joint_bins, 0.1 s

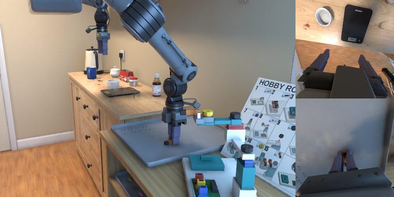R joints 31 54 -70 86 -54 -29 -74, 358 -350 19, 0 -1 -100, 2 -100 1, 14. L joints 5 91 -21 118 -75 -6 117, 319 473 283, 0 0 -100, 0 -100 0, 94. Torso joints 742. Base. Camera -132 -1178 441, 40 88 -26, 91 -42 0

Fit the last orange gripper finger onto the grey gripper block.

129 130 129 131 126 128 130 1 128 128 128 128 128 128 128 255 128 128 128 128
